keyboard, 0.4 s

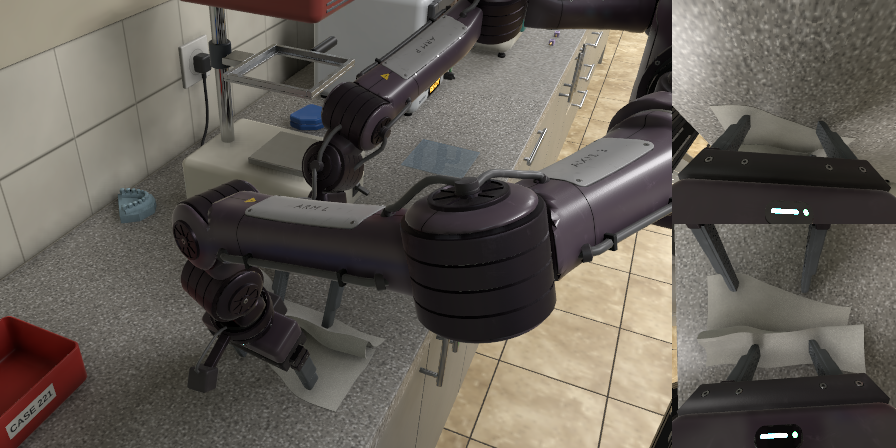R -36 630 694, -19 90 -38, -90 -1 43, 70. L -67 631 596, 21 92 33, -85 1 53, 95. Camera 647, 1 57 82, 100 -2 0

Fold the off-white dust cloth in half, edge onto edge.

R> s1 L> a16 f1 s28 q2
